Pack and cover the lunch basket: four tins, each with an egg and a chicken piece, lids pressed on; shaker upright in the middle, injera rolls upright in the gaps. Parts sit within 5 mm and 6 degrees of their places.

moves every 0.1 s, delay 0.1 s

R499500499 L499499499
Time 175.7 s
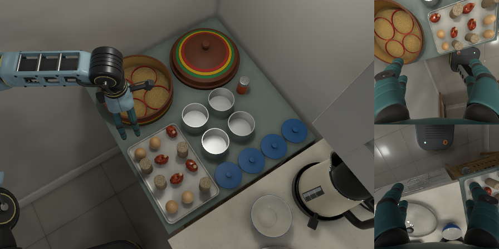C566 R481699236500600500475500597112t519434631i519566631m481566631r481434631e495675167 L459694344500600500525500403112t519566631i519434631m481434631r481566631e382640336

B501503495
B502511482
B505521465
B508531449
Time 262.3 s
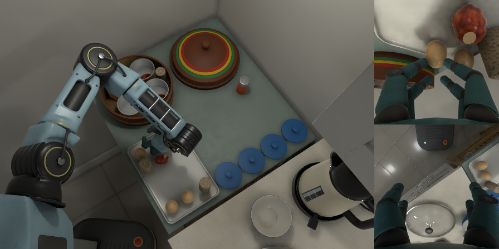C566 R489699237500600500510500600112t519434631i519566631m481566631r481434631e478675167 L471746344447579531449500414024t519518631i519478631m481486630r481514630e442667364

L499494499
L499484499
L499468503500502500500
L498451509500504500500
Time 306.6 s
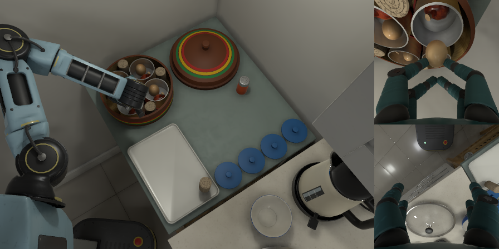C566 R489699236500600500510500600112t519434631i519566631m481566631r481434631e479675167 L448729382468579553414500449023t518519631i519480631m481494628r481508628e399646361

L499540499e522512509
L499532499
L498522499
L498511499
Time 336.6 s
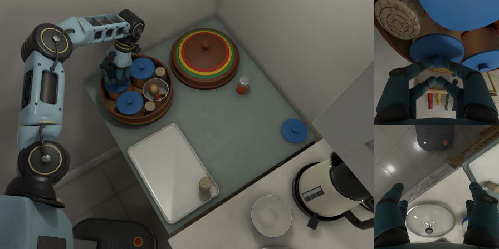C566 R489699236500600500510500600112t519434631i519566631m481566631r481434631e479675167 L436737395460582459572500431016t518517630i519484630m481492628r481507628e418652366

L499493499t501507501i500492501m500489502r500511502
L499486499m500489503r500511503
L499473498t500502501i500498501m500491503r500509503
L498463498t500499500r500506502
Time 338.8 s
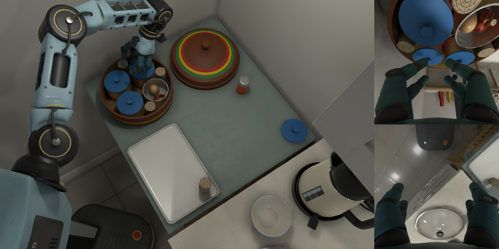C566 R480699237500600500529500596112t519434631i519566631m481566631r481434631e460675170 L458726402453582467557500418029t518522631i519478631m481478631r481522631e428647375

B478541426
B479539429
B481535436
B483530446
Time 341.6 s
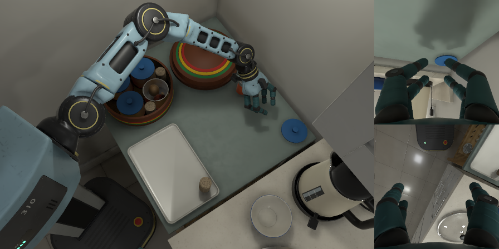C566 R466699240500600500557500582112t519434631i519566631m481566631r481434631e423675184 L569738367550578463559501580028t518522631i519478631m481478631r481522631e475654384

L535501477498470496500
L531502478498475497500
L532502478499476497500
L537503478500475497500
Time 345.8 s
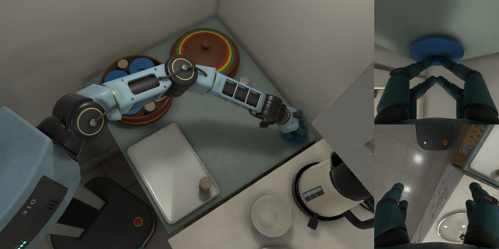C566 R466699240500600500557500582112t519434631i519566631m481566631r481434631e423675184 L599753354567574499501500600015t518516631i519484631m481493629r481507629e493679363

hold
hold
L497499500
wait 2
Lt500493498i500512496m500504498r500495498
Lt500491497i500514495m500506497r500493497
Lt500490496i500516493m500508496r500492496
Lt500491497i500514495m500506497r500494497
L498492500t500492497i500513495m500505498r500496498
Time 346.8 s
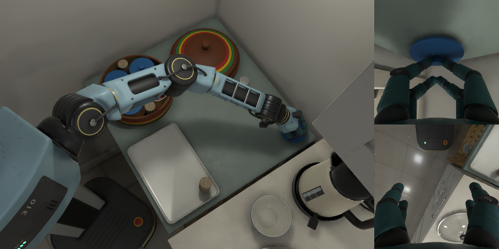C566 R466699240500600500557500582112t519434631i519566631m481566631r481434631e423675184 L599753354567574499501500600015t518515630i519484631m481494628r481506628e493679363

L498481500t500491497i500515494m500507497r500494497
L494463501500504500500t500494498i500510496m500502499r500499499
L487444504500511500500
L473442507500520500500i500511496r500497499
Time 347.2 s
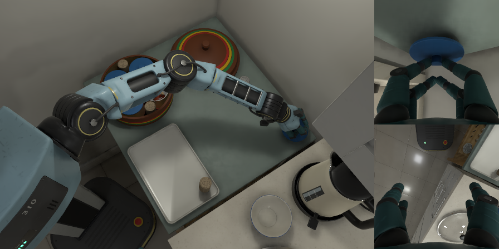C566 R466699240500600500557500582112t519434631i519566631m481566631r481434631e423675184 L599748354567574499502500600015t518515630i519484631m481494628r481506628e492676366

L459453510500526500500t500492498i500513495m500505498r500494498
L448469512500530500500t500491497i500515494m500507497r500492497
L443481515500532500500t500489496i500517493m500509496r500491496
L442489518500534500500t500488496i500519492m500511495r500490495
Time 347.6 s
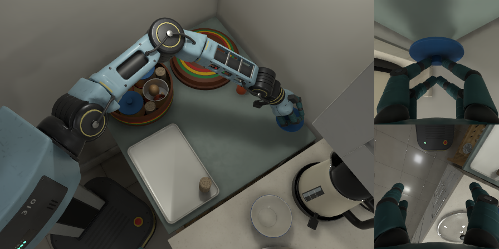C566 R466699240500600500557500582112t519434631i519566631m481566631r481434631e423675184 L588733357564574482528500596015t518515631i519484631m481494628r481506628e484657378

L442494519499536500500t500487495i500521491m500512494r500488494
L435497519498543500500
L427498521498552500500
L420498522498559499500e485506508
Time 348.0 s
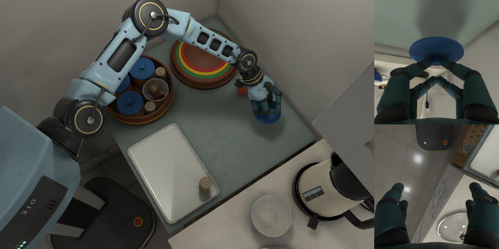C566 R466699240500600500557500582112t519434631i519566631m481566631r481434631e423675184 L571730362554575462558499581014t518515631i519485631m481494628r481506628e474648384

L417498522499563499500e494508504
L416498522499564500500e500509501
L416498522499565501500
L415498522499564501500
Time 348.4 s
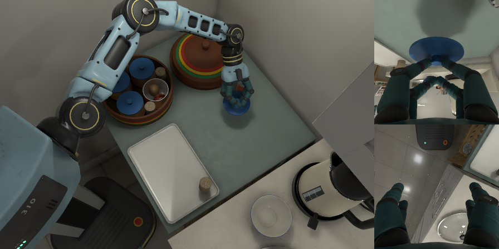C566 R466699240500600500557500582112t519434631i519566631m481566631r481434631e423675184 L540730370514575435598499520014t518515631i519485631m481494628r481506628e469649387

L415498521500563501500
L414499521500561501500
L413499521500559501500
L413498521500555502500
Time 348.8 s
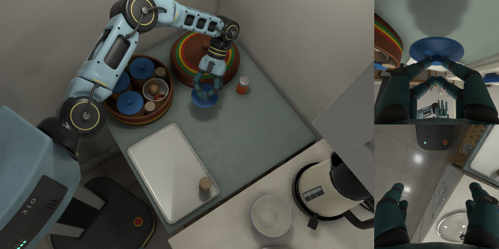C566 R466699240500600500557500582112t519434631i519566631m481566631r481434631e423675184 L511730377468575442587499450014t518515631i519485631m481494628r481506628e468648387

L414498520500550501500e470474504
L421498518500542501500
L432499515500532501500
L452499511500521501500
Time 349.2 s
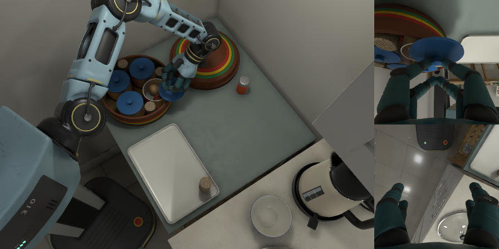C566 R466699240500600500557500582112t519434631i519566631m481566631r481434631e423675184 L483730385441575470545500411014t518515631i519485631m481494628r481506628e458639389

L474499506
hold
Lt500490496i500517493m500508496r500492496
Lt500494498i500511496m500502499r500498499
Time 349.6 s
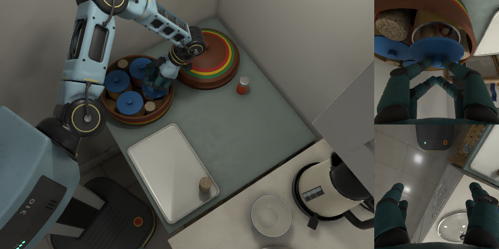C566 R466699240500600500557500582112t519434631i519566631m481566631r481434631e423675184 L471730388436575481528500404014t518515631i519485631m481494628r481506628e453634388

Lt500495498i500509496m500501499r500499499
L498501499i500509497
L498509499m500502499
L499516500
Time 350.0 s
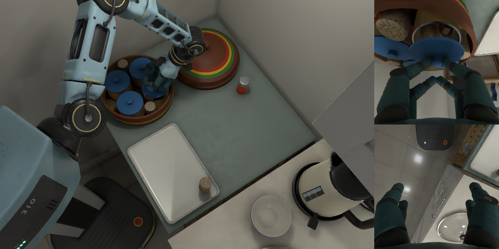C566 R466699240500600500557500582112t519434631i519566631m481566631r481434631e423675184 L471730388436574481528500404015t518516631i519484631m481493628r481507628e453634388

L499517500
L499514500t500493498i500512496m500504499r500496499
L498510500t500492497i500514495m500506498r500494498
L498508499t500494498i500510496m500502499r500498499
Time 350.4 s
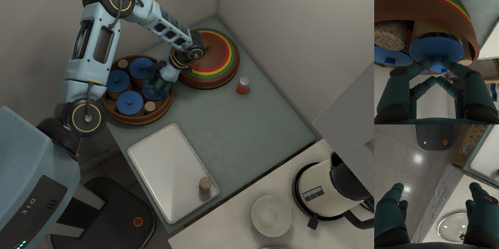C566 R466699240500600500557500582112t519434631i519566631m481566631r481434631e423675184 L471736388436574481528500404015t518515631i519484631m481493628r481507628e456637388

hold
Lt500493498i500511496m500503498r500497498
L498503500t500492497i500513495m500506497r500494497
Lt500491497i500516495m500508497r500492497
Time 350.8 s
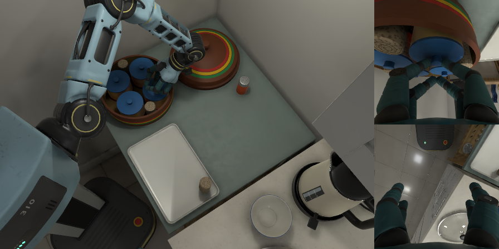C566 R466699240500600500557500582112t519434631i519566631m481566631r481434631e423675184 L471737388436575482528500404015t518515630i519484630m481494628r481506628e457638389

Lt500490496i500518493m500509495r500490495
Li500517493
L498502500t500495498i500508497m500504498r500496498
L499500499t500501500i500499500m500499500r500501500
L499499499t500503500i500497500m500497500r500503500
L499498500t500505500i500495500m500495500r500505500
L499495500t500507500i500493500m500489501r500511501
L500492500t500505501i500492501m500489502r500512502
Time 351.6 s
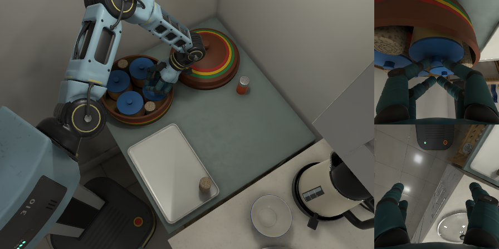C566 R466699240500600500557500582112t519434631i519566631m481566631r481434631e423675184 L471737388436575481528500404020t518518630i519482630m481491628r481509628e457638388

L508483500500502500500t500502501i500497501m500490502r500510502
L520473500500505500500i500500501m500494502r500506502
L539471501500514500500m500496501e512506499
L558477502500525500500r500502501
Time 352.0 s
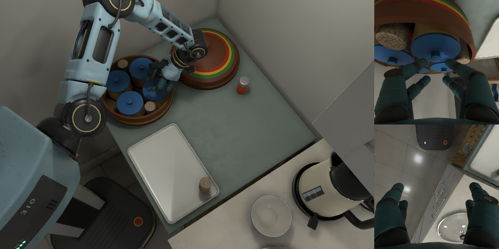C566 R466699240500600500557500582112t519434631i519566631m481566631r481434631e423675184 L474732388436575483526500403030t518523631i519476631m481480630r481520630e456636388

L573487502500537500500
L579495502500546500500
L581500501500552500500
L580502500500555500500
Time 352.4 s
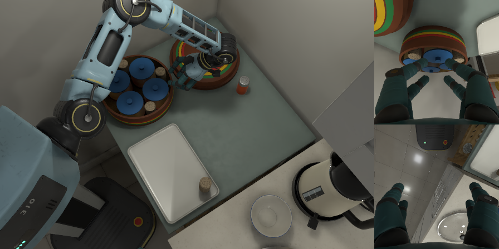C566 R466699240500600500557500582112t519434631i519566631m481566631r481434631e423675184 L495726390434575506490500400029t518522631i519477631m481478631r481522631e468643386

L579502500501556500500
L578502501501556499500
L578502502501554499500
L578502503501550499500
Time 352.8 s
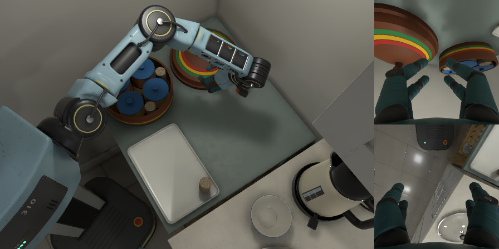C566 R466699240500600500557500582112t519434631i519566631m481566631r481434631e423675184 L523727391450575544434499425029t518522631i519477631m481478631r481522631e481655380

L571502502501542499500
L560501502501532499500
L541500501501521498500
hold
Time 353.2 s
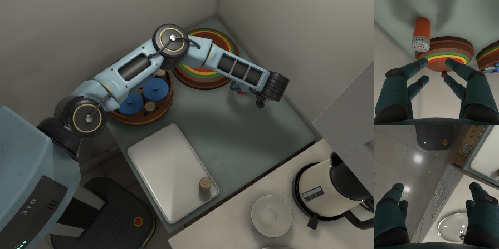C566 R466699240500600500557500582112t519434631i519566631m481566631r481434631e423675184 L545728392474575561407498462029t518522631i519477631m481478631r481522631e489663373

L507499500
L501499500501502499500
hold
L499499500
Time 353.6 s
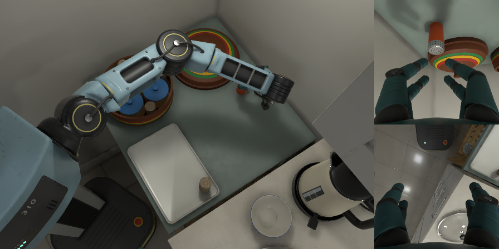C566 R466699240500600500557500582112t519434631i519566631m481566631r481434631e423675184 L554728392483575564403500475029t518522631i519477631m481478631r481522631e490665371

Lt500508500i500492500m500492501r500508500
L498500500t500513500i500488500m500487501r500513500
L498503502i500489500
L496509510m500493500
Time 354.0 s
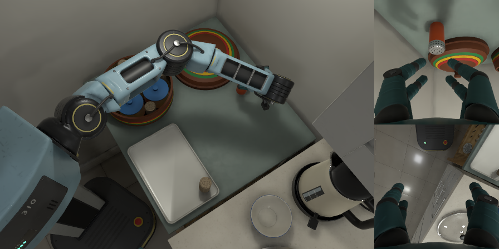C566 R466699240500600500557500582112t519434631i519566631m481566631r481434631e423675184 L554728393483574565403500475036t518527631i519474631m481474631r481526631e490665371

L495516516
L494522518
L495524514
L496521509
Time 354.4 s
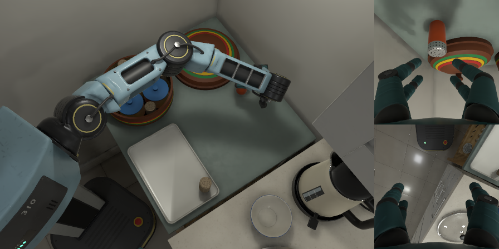C566 R466699240500600500557500582112t519434631i519566631m481566631r481434631e423675184 L553732396483574565403500475053t518535631i519466631m481465631r481535631e490666371

L498515503
L498508501
hold
hold
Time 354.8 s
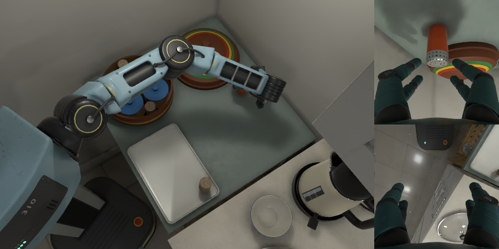C566 R466699240500600500557500582112t519434631i519566631m481566631r481434631e423675184 L553739399483574565403500475054t518535631i519465631m481465631r481535631e491668370

hold
L498499499t500498500i500502500m500502500r500498500
L498500499t500488500i500512500m500512500r500488500
hold
Lt500488500i500512500m500513500r500488500
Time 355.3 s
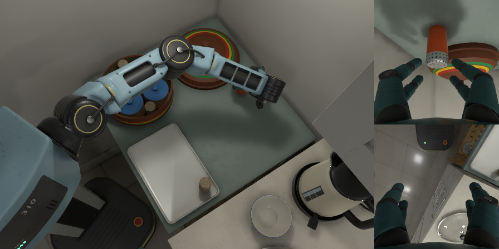C566 R466699240500600500557500582112t519434631i519566631m481566631r481434631e423675184 L552740399483574565403500475047t518532631i519468631m481468632r481532631e491669370

Lt500499499i500502499m500503499r500498499
Lt500495498i500509497m500507497r500493497
L498499500t500490496i500517494m500513495r500487495
Lt500488496i500519493m500515494r500484494
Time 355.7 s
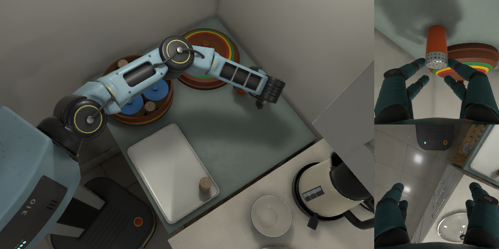C566 R466699240500600500557500582112t519434631i519566631m481566631r481434631e423675184 L552740399483574565403500475034t518525631i519474631m481478631r481522630e491669370

L498492500t500486496i500521493m500514495r500486495
L498482500m500508497r500492497
L495464499500497500500r500497499
L490446499500491500500m500502500r500499500
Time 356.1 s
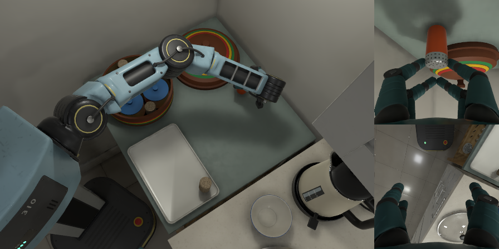C566 R466699240500600500557500582112t519434631i519566631m481566631r481434631e423675184 L552738399483574565403500475032t518524630i519476631m481493625r481507625e490668371

L474440498500482500500
L452449497500472500500
L432465496500463500500
L420481495500456501500e472472521
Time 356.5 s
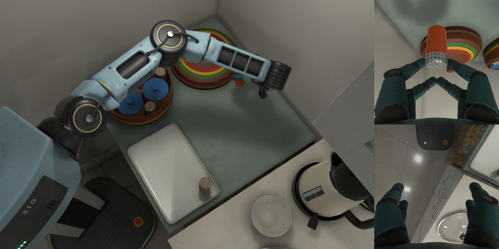C566 R466699240500600500557500582112t519434631i519566631m481566631r481434631e423675184 L545721398474575561408500460032t518523630i519476631m481494626r481507626e486659376

L415491495500451501500e468474520
L413496495499448501500
L412498495499446501500
L411498495499445501500
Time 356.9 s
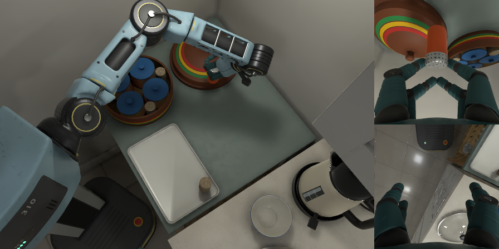C566 R466699240500600500557500582112t519434631i519566631m481566631r481434631e423675184 L518717397448575540440501420032t518523630i519476631m481494626r481508626e475649384

L411498495499445502500
L411498495499446501500e442471509
L411498495499449501500e435474505
L411498494499453501500e431476500
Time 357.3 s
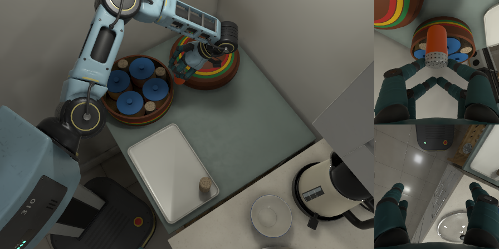C566 R466699240500600500557500582112t519434631i519566631m481566631r481434631e423675184 L488717395434575503497501400032t518523630i519476631m481494626r481508626e458638388

L417499494499460501500
L428499494499469500500e450476489
L448499495499479500500e470479488
L470499497
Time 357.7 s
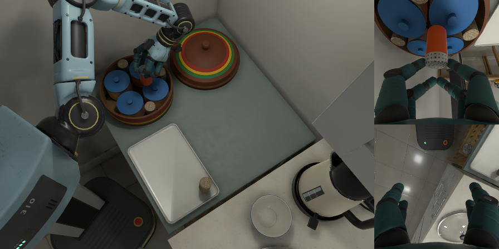C566 R466699240500600500557500582112t519434631i519566631m481566631r481434631e423675184 L461717393440575471543500410032t518523630i519476631m481494626r481508626e436630388

hold
hold
hold
hold
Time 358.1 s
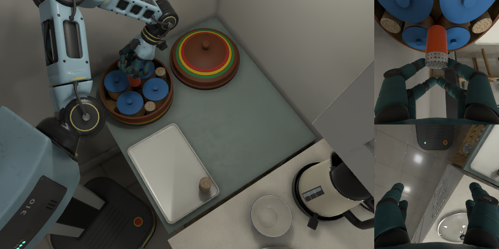C566 R466699240500600500557500582112t519434631i519566631m481566631r481434631e423675184 L454717392443574465551499414032t518523630i519476631m481494626r481508626e432626385

L498512500e513500502
L498526500e521505505
L499538500
L500543500
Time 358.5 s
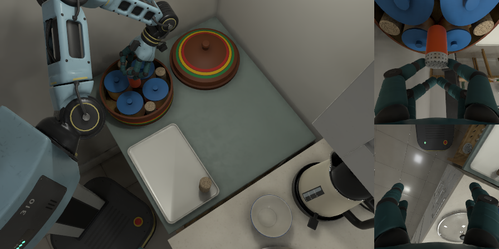C566 R466699240500600500557500582112t519434631i519566631m481566631r481434631e423675184 L454720392443574465552500414032t518523630i519476631m481494626r481508626e435627386

L499539500
L498533500
L498524499
L499517499
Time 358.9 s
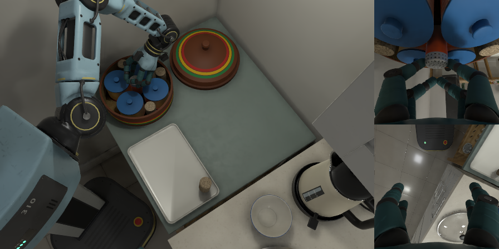C566 R466699240500600500557500582112t519434631i519566631m481566631r481434631e423675184 L454734392442574465552499414032t518523630i519476631m481494626r481508626e442634389

L499509499
hold
hold
hold
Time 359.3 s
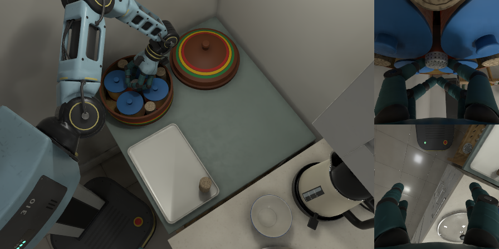C566 R466699240500600500557500582112t519434631i519566631m481566631r481434631e423675184 L454738392443574465552500414032t518523630i519476631m481494626r481508626e444636390

hold
Lt500493499i500511498m500501500r500499500
Lt500501500i500501500m500501500r500501500
L499498500t500502500i500498500m500498500r500502500
L499497500t500504499i500496499m500496500r500504500
L498492499t500507500i500493500m500484503r500514503
L498486496m500482504r500517504
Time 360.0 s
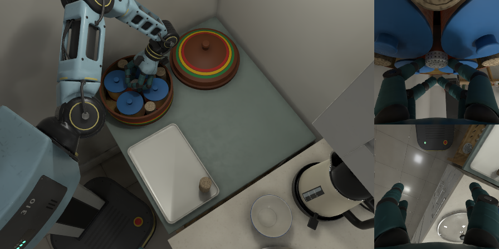C566 R466699240500600500557500582112t519434631i519566631m481566631r481434631e423675184 L454738392443574465551500414036t518526631i519473631m481493626r481509626e444636390

L496475486t500502501i500498501m500483504r500515504
L494467475i500501500m500489502r500510502
L492470463m500493501r500506501e487469486
L491478459r500504501e494473487
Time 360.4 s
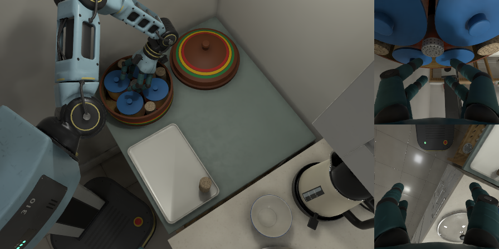C566 R466699240500600500557500582112t519434631i519566631m481566631r481434631e423675184 L453731389443575466551500414046t518531631i519469631m481474631r481526630e441630388

L492489468
hold
L498499494r500501500
hold
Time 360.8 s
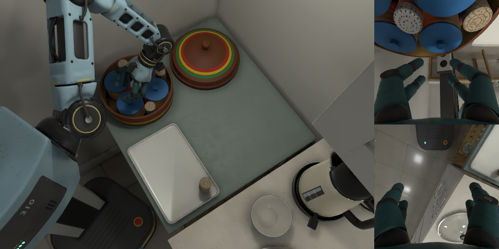C566 R466699239500600500557500582112t519434631i519566631m481566631r481434631e423675184 L451726378443575466551500414045t518530631i519469631m481470631r481530631e439623384

hold
hold
hold
hold
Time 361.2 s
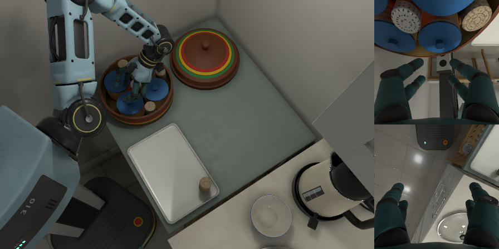C566 R466699240500600500557500582112t519434631i519566631m481566631r481434631e423675184 L451726377443574465551500414045t518530631i519470631m481470631r481530631e439623384

L499500500
hold
hold
L499500499
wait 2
